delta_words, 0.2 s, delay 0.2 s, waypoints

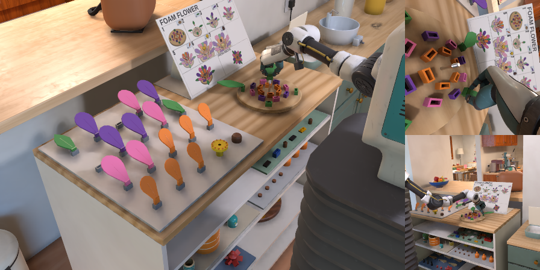R 238 727 1373, 6 89 45, -99 0 14, 5, tips 16 32 124, 16 59 125, 7 45 63, -10 44 56, -22 42 51. Base. Camera 774, -1 59 81, 100 2 0

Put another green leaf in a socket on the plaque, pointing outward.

R down 2 away 1 tipaway 0 open 13t499491500i500511500m500497504r500497504l501497503 B500500499
